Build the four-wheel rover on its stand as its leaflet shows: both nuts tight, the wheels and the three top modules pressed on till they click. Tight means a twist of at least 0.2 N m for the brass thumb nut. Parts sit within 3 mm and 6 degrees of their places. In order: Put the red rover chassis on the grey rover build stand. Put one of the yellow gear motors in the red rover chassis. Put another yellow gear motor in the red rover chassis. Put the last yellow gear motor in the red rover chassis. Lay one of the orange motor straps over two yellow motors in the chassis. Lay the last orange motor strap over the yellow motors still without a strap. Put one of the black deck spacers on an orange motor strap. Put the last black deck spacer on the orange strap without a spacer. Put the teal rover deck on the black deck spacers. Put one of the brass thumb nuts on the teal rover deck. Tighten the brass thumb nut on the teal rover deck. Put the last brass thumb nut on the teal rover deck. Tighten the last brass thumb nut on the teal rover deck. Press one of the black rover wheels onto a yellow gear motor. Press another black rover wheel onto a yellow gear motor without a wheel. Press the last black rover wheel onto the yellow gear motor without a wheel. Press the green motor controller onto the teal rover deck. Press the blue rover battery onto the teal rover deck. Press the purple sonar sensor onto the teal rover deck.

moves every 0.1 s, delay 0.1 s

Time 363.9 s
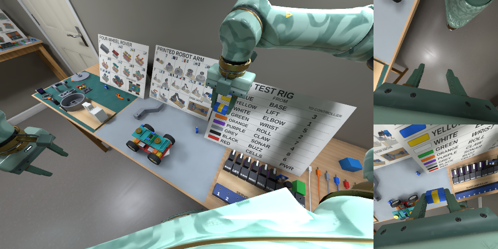C552 R521578324501600499590499457043e592523314 L393603288498600499482498402055e363532224

R439523499500460501500
R440522498500461502500
R440521498500461502500
R440521499501460501500
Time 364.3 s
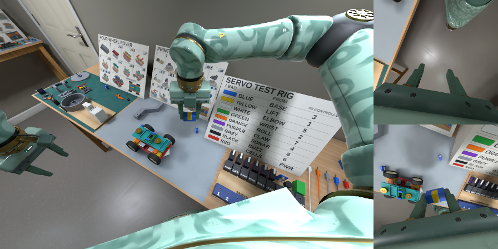C552 R495588323501600498599499514043e567526321 L393603288498600498482498402055e363532224

R440522498501460501500
R440522497501461501500
R441523498500462501500
R443522499500463501500
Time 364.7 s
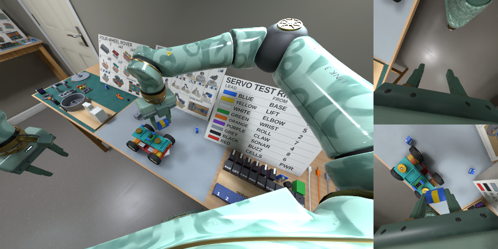C552 R471597322502600499576499565043e541530321 L393603288498600498482498402055e364532224

R455520499501470501500
R469517500501479502500
R484514501501488502500
R495510501
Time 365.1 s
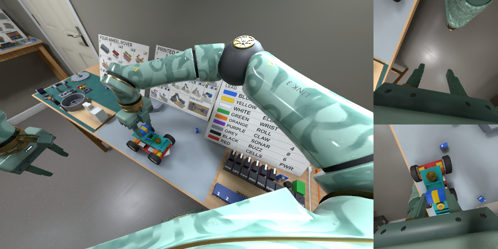C552 R457605321501600500551500586043e527535316 L393603288499600499482498402055e364532224

R500506501
hold
hold
hold
R501501501
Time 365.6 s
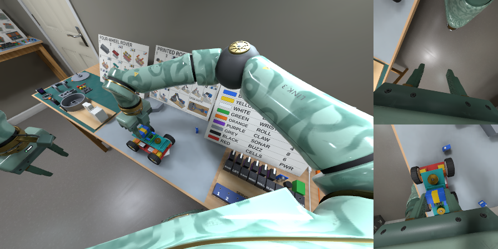C552 R456607322500600500550500587043e527536317 L393603288499600499482498402055e364532224

R500504501500500499500
R500506501
R500506500
R500507500
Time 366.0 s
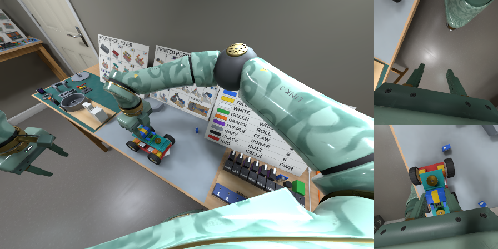C552 R456609322501600500550499587043e526537316 L393603288499600499482498402055e364532224

R500508499
hold
R500502500
hold
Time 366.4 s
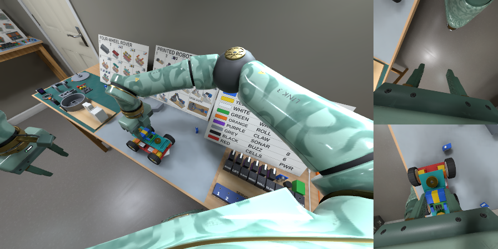C552 R456611322501600500550500587043e526538316 L393603288499600499482498402055e363532224

hold
R500502500
R500504500
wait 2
R500502499
R500500499
R500498499
R501497499
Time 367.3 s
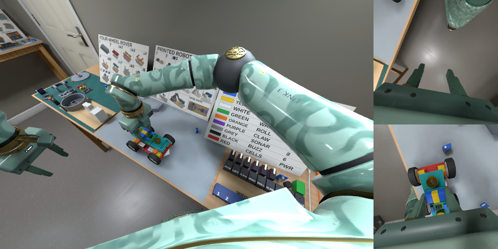C552 R456611322501600500550499587043e526538316 L393603288499600498482498402055e363532224

hold
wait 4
R500499500
R500500500
hold
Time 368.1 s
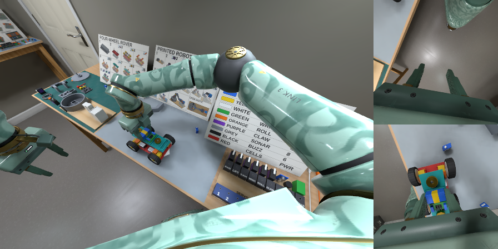C552 R456611322501600500550499587043e526538316 L393603288499600499482498402055e364532224

R501500499500500500515
R501500499500500500512
hold
hold
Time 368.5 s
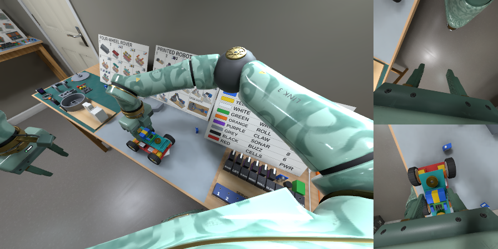C552 R456611322501600500550500587055e526538316 L393603288499600499482498402055e363532224

hold
hold
R500490499
R500481499
R500481499
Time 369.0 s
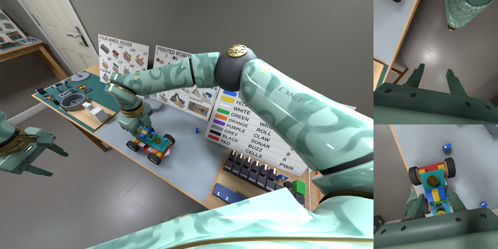C552 R456607322501600500550500587055e527536316 L393603288499600499482498402055e364532224

R501486499
hold
hold
hold
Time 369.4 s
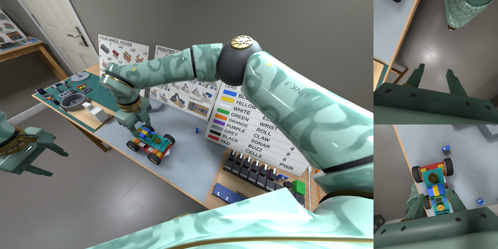C552 R456604322501600500550500587055e527534316 L393603288499600499482498402055e364532224

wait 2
B492499493
B478496481
B464493468
R504496496 B453491459
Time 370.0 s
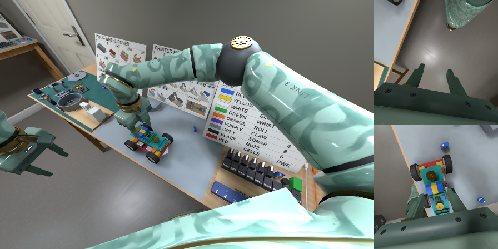C552 R457604321501600500550500587055e530534313 L394603288499600498482498402055e366532223

B445490452
R500499499 B443490450
B447491453
B455492461
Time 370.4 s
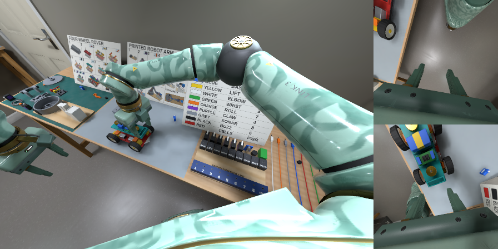C552 R456603322501600500550500587055e529534314 L393603288499600499482498402055e364532224

B467494471
B482496484
hold
hold
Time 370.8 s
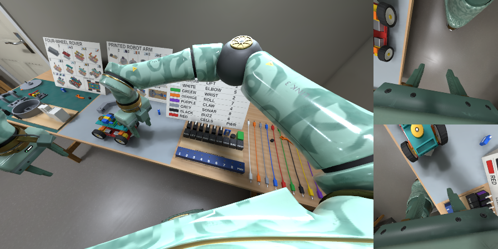C552 R456603322501600500550499587055e527534317 L393602289498600499482498402055e363533224

hold
hold
hold
hold
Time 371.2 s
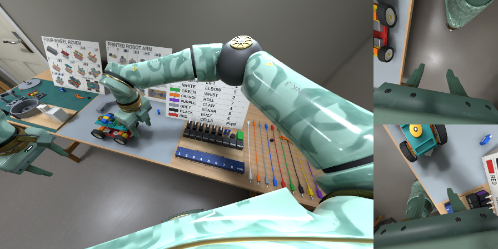C552 R457603322501600500550500587055e527534317 L393603288499600499482498402055e363532224

R501500501
R509500501500502500500
R519500503500504500500
R535500507500507500500
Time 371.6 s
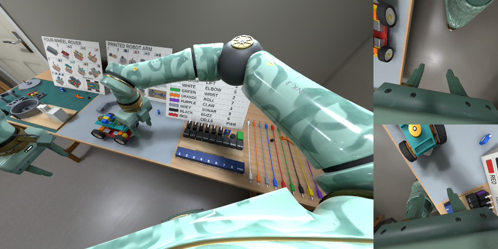C552 R459603322501600500552500586055e531533318 L393603288499600499482498402055e364532224

R549501511500511500500
R558502513500513500500
R561503512500513500505
R561504512500513499500
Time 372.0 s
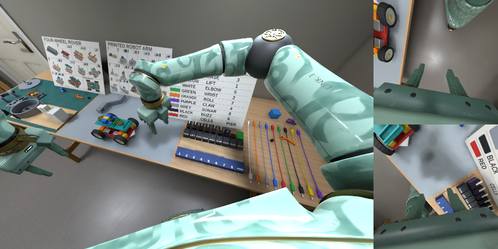C552 R479604327500600500564500576055e553532323 L393603288499600499482498402055e363532224

R561505513499514499500
R561505513499514499500
R561504513499514499500
R561503513500514499500
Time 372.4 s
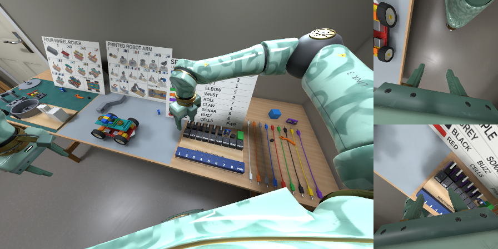C552 R505606332500600500578500562060e577533321 L393603288499600499482498402055e363532224

R561502513500513500500
R561502512500513500500
R562502511500514499500
R562502512500514499500
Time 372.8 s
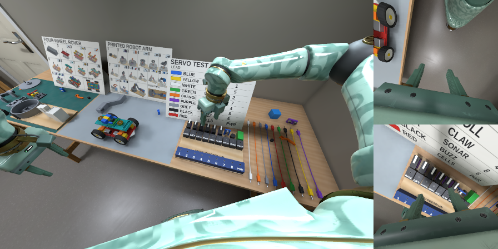C552 R530607338500600500589500545060e599533312 L393603288499600499482498402055e363532224

R561502513499513499500
R559502513500513499500
R558503513500514499500
R560503513500514499500
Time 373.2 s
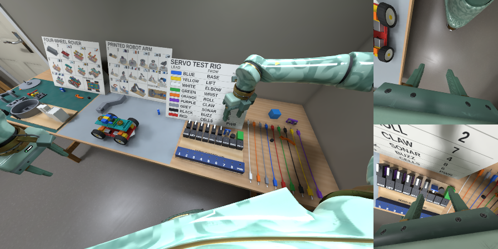C552 R556608343500600500596500527060e614535300 L393603288499600499482498402055e363532224

R560503513500513500500
R560503512500513500500
R561503512500514499500
R560503511500514499500
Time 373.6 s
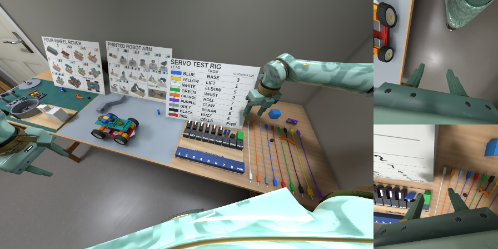C552 R581610349500600499600500507060e622537290 L393603288499600499482498402055e363532224

R560503511500513499500
R559503512500513499500e505500492
R560503513501514499500e502499498
R561502513501514499500
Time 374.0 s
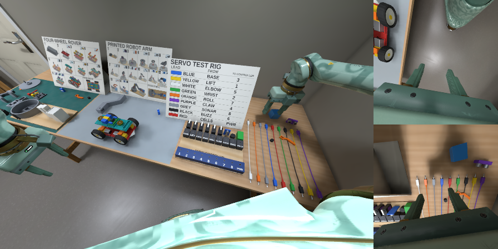C552 R606611354500600499599500487060e625538286 L393603288499600499482498402055e363533224

R562502512500513499500
R560502512500513500500
R556503512501512499500
R543506509501510499500
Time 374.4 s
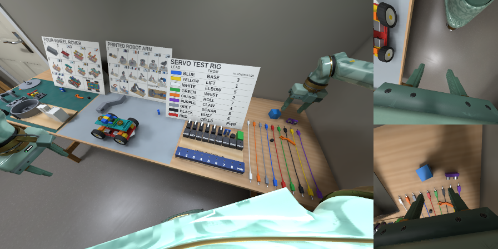C552 R632612359499600499595500468060e622540291 L393602288499600499482498402055e363532224

R528510506501506499500
R513517504500503499500
R504524502
R499522501
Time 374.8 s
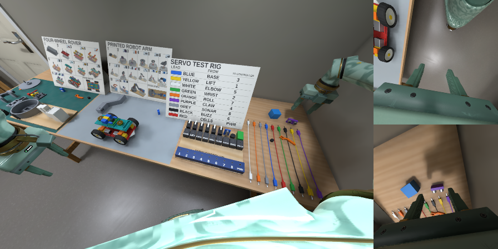C552 R643618361500600499592500460060e617545297 L393602288499600499482498402055e363532224

R499514500
R500506500
hold
hold
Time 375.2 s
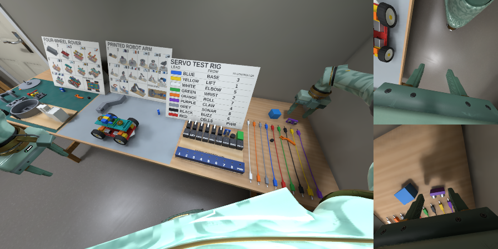C552 R643623361500600499592500460060e615547298 L393602288499600499482498402055e363532224

hold
R499507496500502500500
R499514492501503500500
R499520492501503500500
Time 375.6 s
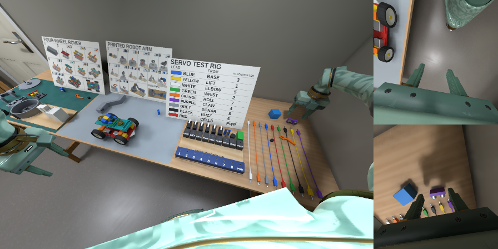C552 R643627359500600499591499458060e617548296 L393603288499600499482498402055e363532224

R499522494
R499518497
R499511499
R499505500
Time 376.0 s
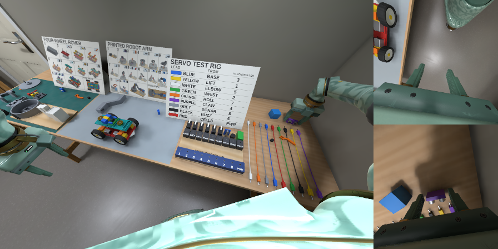C552 R642634358500600500590500457060e616551296 L393603288499600498482498402055e363532224

R500501499
hold
R500499500500500500474
R500500500
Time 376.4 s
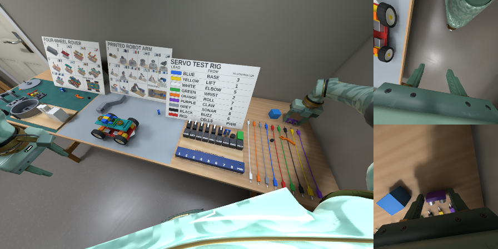C552 R642635358500600500590500457051e616551297 L393602288499600499482498402055e363532224

hold
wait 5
R501500499
hold
hold
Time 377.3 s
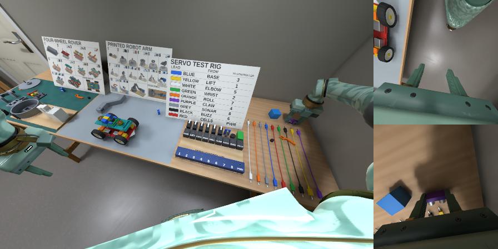C552 R642635358500600500590500457043e616551297 L393603288499600499482498402055e363532224

hold
R500489499
R501476499
R501460499
R500449499
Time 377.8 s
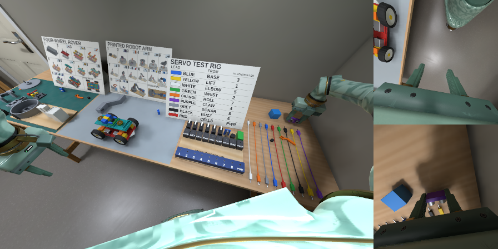C552 R643628358500600500590500457043e620546293 L393602288499600498482498402055e363532224

R499445499
R499449499
R499463500
R499477500
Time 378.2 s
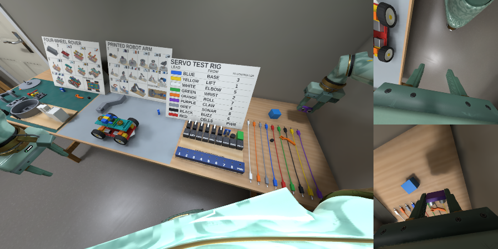C552 R642606358500600500590500457043e624538289 L393603288499600499482498402055e363532224

R499489500
hold
hold
hold
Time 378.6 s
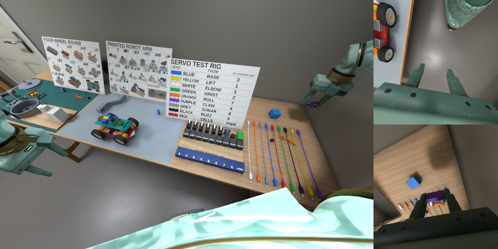C552 R642602358500600500590500457043e624537288 L393603288499600499482498402055e363532224

B501503500
B506512500
B513524500
R496498501 B519534500
B522540500
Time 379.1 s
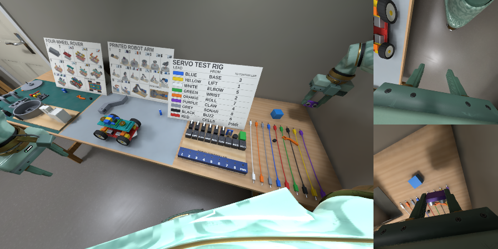C552 R642603358500600500590500457043e620537289 L393602288498600499482498402055e360532224

B523541499
B521537499
B516529500
B509518500
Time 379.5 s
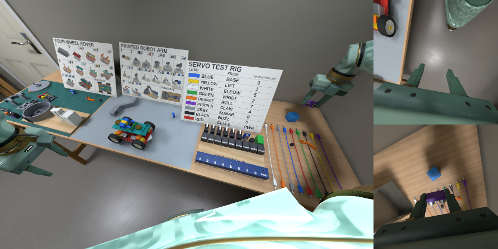C552 R642602358500600500590500457043e623537289 L394603288499600498482498402055e363532224

hold
hold
hold
hold
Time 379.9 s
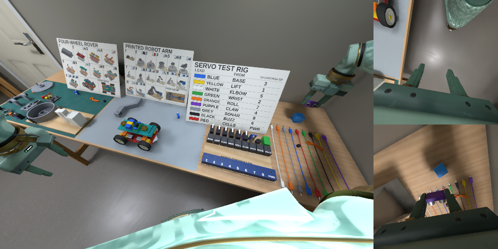C552 R642603358500600500590500457043e623537289 L393602288499600499482498402055e363532224

hold
hold
hold
hold
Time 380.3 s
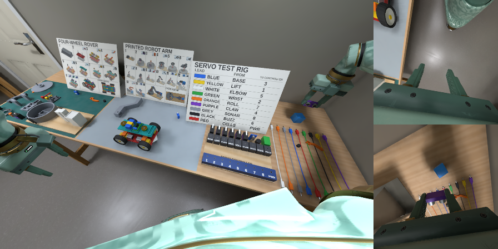C552 R642602358500600500590500457043e624537289 L393603288499600499482498402055e363532224

hold
hold
R498500491
R494500481
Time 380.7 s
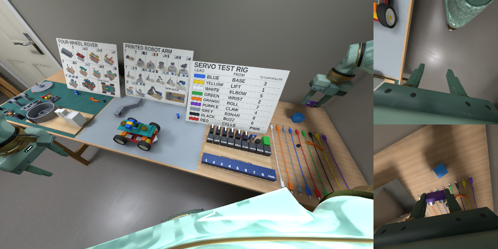C552 R642602357500600500590500457043e625537287 L393603288499600499482498402055e363532224

R485500467500498500500
R473500457500495500500
R458501459500491501500
R447502469499487501500
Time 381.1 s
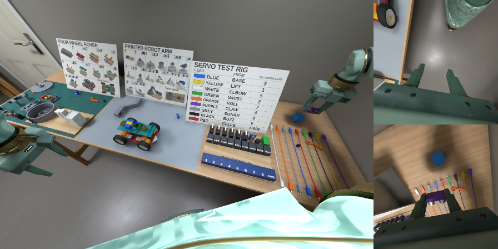C552 R633603343501600501592499462043e633540269 L393602288499600499482498402055e363532224

R440502482498484501500
R438501492499483501500
R437500496499482501500
R438501496499482501500
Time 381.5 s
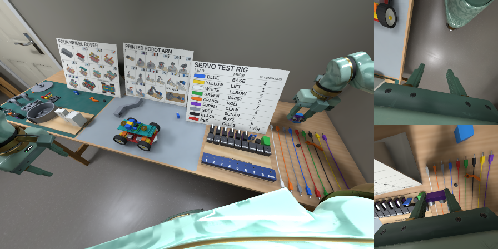C552 R609603336501600500599499484043e633540269 L393603288499600498482498402055e363532224

R437501496500482501500
R436500497500482501500
R436500497500482501500e483490536
R436500497500482501500
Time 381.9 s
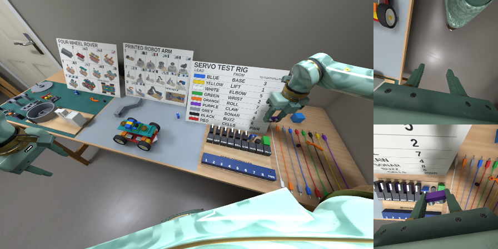C552 R582604335501600500599499510043e627538282 L393602288499600499482498402055e363532224

R436500497500483500500
R437502496499483500500
R437502496499482501500
R437502496500482501500e461493539
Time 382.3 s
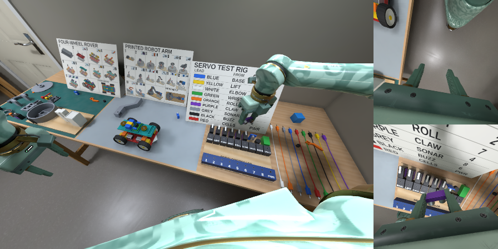C552 R556604333501600500594499535043e615535299 L393603288499600498482498402055e363532224

R437501496500482501500
R436500497500482501500
R435500496500482501500
R436500495500482501500
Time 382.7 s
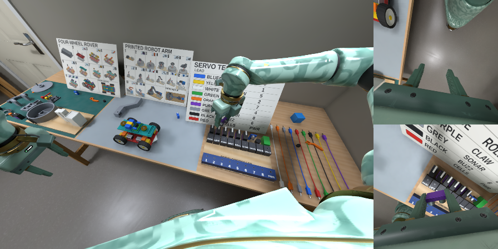C552 R530605332501600500581499558043e594533314 L393603288498600498482498402055e363532224

R437501494500482501500
R438501495500482501500
R437502496500482500500
R436503496500483500500
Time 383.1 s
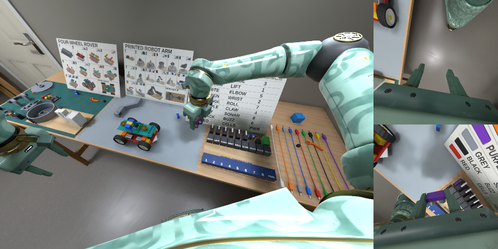C552 R504605330501600500564499577043e570533322 L393603288498600499482498402055e363532224

R436503496500483501500
R437502496500482501500
R439502496500482501500
R444502495501484501500
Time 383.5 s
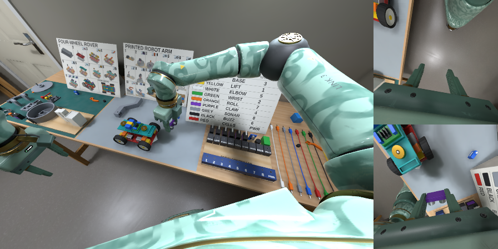C552 R478606328501600499542500591043e544535322 L393603288498600498482498402055e363532224

R457501496501488501500
R472500497501492501500
R486500499
R495500499500499501500
